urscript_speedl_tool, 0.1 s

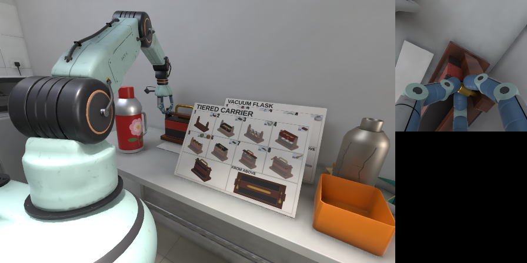R -178 221 998, 4 100 6, 50 -7 86, 8, tips 0 -9 146, 12 6 147, -13 6 147. Base. Camera 1238, 1 32 95, 100 -3 0

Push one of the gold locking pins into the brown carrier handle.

speedl(in_tool([0.000, 0.000, 0.000, 0.00, 0.00, 0.00]), a=5)
rq_move(255)
set_thumb([0.000, -0.015, 0.005])
set_index([0.055, 0.015, 0.020])
set_middle([-0.056, 0.014, 0.020])
set_base([0.000, 0.000, 0.00])
